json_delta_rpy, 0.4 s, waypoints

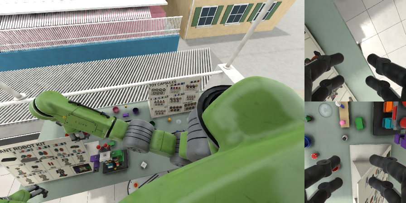R 455 140 295, 6 3 -100, -92 38 -4, 40, tips 18 -28 147, 18 28 146, -18 28 147, -18 -27 147. L 324 467 143, 0 1 -100, -62 78 1, 32, tips 18 24 147, 18 -24 147, -18 -24 146, -18 24 147. Base. Camera 94 -37 847, 48 -32 -82, -55 -84 0

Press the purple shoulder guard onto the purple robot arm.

{"right": {"position": {"x": 95.8, "y": -88.8, "z": -73.8}, "rotation": {"roll": -1.0, "pitch": 1.3, "yaw": 0.6}, "thumb": {"thumb_x": 0.1, "thumb_y": -0.2, "thumb_z": -0.7}, "index": {"index_x": 0.0, "index_y": 0.5, "index_z": -0.2}, "middle": {"middle_x": 0.0, "middle_y": 0.3, "middle_z": 0.1}, "ring": {"ring_x": 0.0, "ring_y": -0.4, "ring_z": 0.1}}, "left": {"position": {"x": -0.6, "y": -0.4, "z": 0.3}, "grip": 0.25, "thumb": {"thumb_x": 0.0, "thumb_y": -0.7, "thumb_z": -0.8}, "index": {"index_x": 0.0, "index_y": 0.1, "index_z": 0.1}, "middle": {"middle_x": 0.0, "middle_y": -0.1, "middle_z": -0.1}, "ring": {"ring_x": 0.0, "ring_y": -0.7, "ring_z": 0.2}}, "base": {"forward": -0.1, "left": -0.1, "turn_left": 0.0}}
